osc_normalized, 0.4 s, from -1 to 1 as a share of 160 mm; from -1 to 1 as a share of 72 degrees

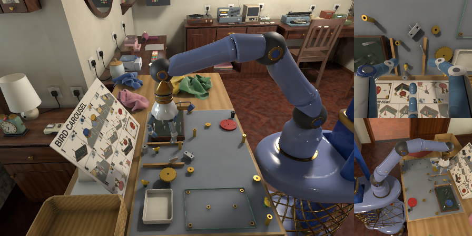R 598 41 136, 0 -1 -100, 51 86 -1, 71, tips 0 -44 147, 38 22 146, -38 22 146. Base. Camera 554 653 648, 0 -81 -58, -100 1 -3

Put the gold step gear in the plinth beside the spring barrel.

[-0.016, 0.561, -0.250, 0.001, 0.001, -0.063, -0.09, 0.000, -0.018, 0.000, 0.012, 0.006, 0.000, -0.006, 0.003, 0.000, 0.000, 0.000, 0.000]
